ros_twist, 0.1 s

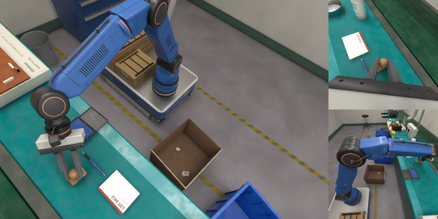R 509 -928 54, 48 -34 -81, -59 -81 -1, 30. Camera 768 -865 750, -25 45 -86, 75 65 12

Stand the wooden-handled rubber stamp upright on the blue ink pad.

twist: {linear: {x: 0.001, y: -0.005, z: -0.002}, angular: {x: 0.00, y: 0.00, z: 0.00}}
gripper: {position: 0.020}
